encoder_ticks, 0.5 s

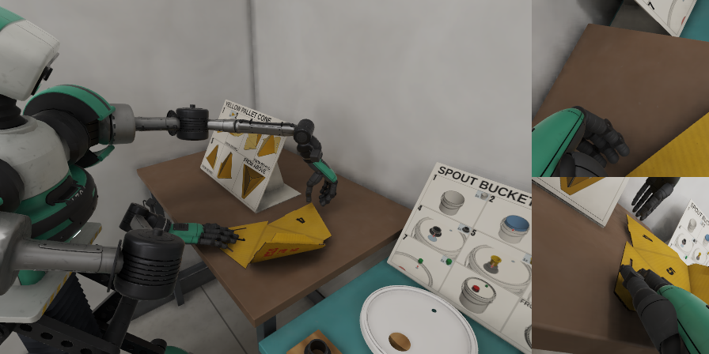R joints 73 -11 -117 101 -166 98 -65, 304 177 780, 27 4 -96, 95 16 28, 29, tips 56 104 74, 27 143 97, 4 154 101, -18 145 97, -40 122 85. L joints 81 37 -74 57 69 -71 23, 647 283 874, -31 -2 -95, -95 -5 31, 30, tips 15 -24 124, 21 -69 126, 4 -69 125, -12 -70 121, -28 -72 109. Torso joints 247. Base. Camera 483 -536 1392, 1 89 -46, 100 -4 -4
2881,1927,716,3202,154,3160,1313,29,56,104,74,27,143,97,4,154,101,-18,145,97,-40,122,85,2971,2466,1211,2695,2829,1237,2310,30,15,-24,124,21,-69,126,4,-69,125,-12,-70,121,-28,-72,109,247,0,0,2048

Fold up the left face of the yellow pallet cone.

2872,1944,733,3192,185,3125,1297,14,56,105,74,27,139,101,0,125,123,-18,143,99,-40,122,85,2948,2458,1208,2681,2820,1246,2337,30,15,-24,125,21,-68,126,4,-70,125,-12,-70,121,-28,-72,109,246,0,0,2048
